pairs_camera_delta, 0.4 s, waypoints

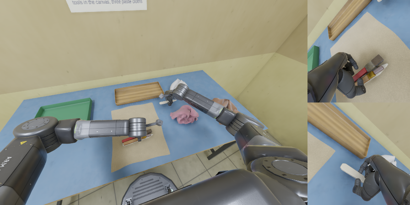R 103 0 771, -1 66 75, -25 -73 64, 7, tips 17 31 107, 18 62 108, 7 45 62, -10 43 56, -22 41 51. L -90 189 606, -3 80 60, 33 58 -75, 15, tips 17 -25 107, 17 -68 108, 6 -43 72, -10 -41 62, -22 -40 56. Base. Camera 599, 1 -67 -74

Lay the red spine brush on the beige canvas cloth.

R: position x=-1 y=-1 z=-1 grip=-7 thumb thumb_x=+1 thumb_y=+7 thumb_z=-3 index index_x=+2 index_y=-10 index_z=-6 middle middle_x=+0 middle_y=-1 middle_z=+1 ring ring_x=+0 ring_y=+0 ring_z=+0 little little_x=+0 little_y=-1 little_z=+0 | L: position x=+0 y=-2 z=-3 grip=+1 thumb thumb_x=+0 thumb_y=+0 thumb_z=+0 index index_x=+0 index_y=+0 index_z=+0 middle middle_x=+0 middle_y=+0 middle_z=+2 ring ring_x=+0 ring_y=+0 ring_z=+3 little little_x=+0 little_y=+0 little_z=+3 | base forward=+0 left=+0 turn_left=+0.0
